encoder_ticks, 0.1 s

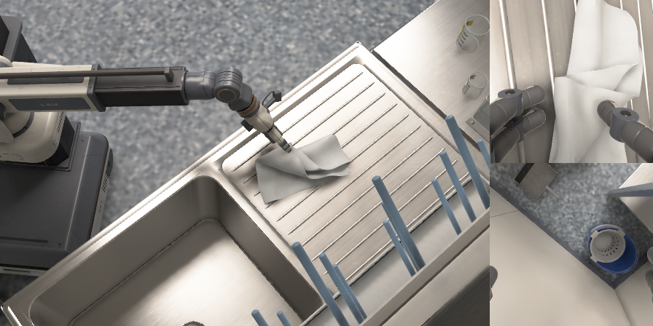R joints -18 109 225 0 -109 -72, 629 23 1023, 0 0 -100, 0 100 0, 126, tips 0 -75 146, 12 74 147, -12 74 147. L joints 91 99 192 11 -65 127, 74 912 948, 15 55 -82, 73 49 47, 45, tips 0 32 145, 12 -30 146, -12 -30 147. Torso joints 548. Camera 808 888 2418, -41 -4 -91, -9 100 0
1839,3288,225,2048,807,1233,126,0,-75,146,12,74,147,-12,74,147,3087,3169,192,2169,1310,3490,45,0,32,145,12,-30,146,-12,-30,147,548

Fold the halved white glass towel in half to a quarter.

1839,3288,225,2048,807,1233,126,0,-75,146,12,74,147,-12,74,147,3088,3169,197,2174,1295,3486,45,0,32,145,12,-30,146,-12,-31,147,548
